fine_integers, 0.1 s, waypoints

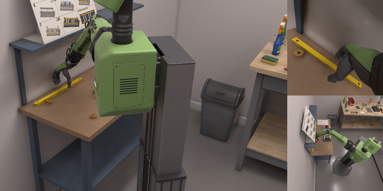R 211 -743 47, -3 6 -100, 75 -66 -7, 69, tips 15 7 124, 21 90 125, 4 91 125, -12 91 122. Base. Camera 269 1026 964, -24 -84 -49, -97 25 5
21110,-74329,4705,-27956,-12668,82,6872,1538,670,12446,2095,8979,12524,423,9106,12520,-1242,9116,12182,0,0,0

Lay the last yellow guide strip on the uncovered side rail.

22647,-74887,4567,-28894,-12044,-13,4538,1538,1970,12446,2095,7679,12524,423,7906,12520,-1242,8016,12182,-2,0,-1
